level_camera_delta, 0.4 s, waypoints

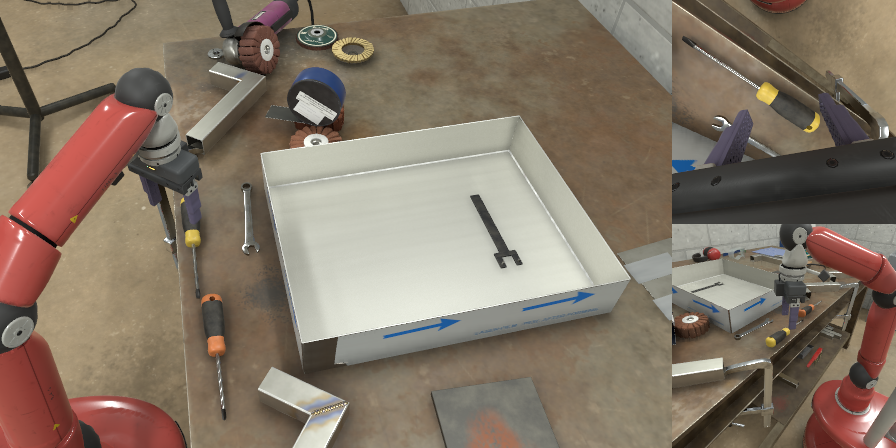R -265 738 700, 0 100 0, -87 0 49, 74. Camera 1669, 0 74 67, 100 0 0

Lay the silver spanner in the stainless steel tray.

R558506535500445500500
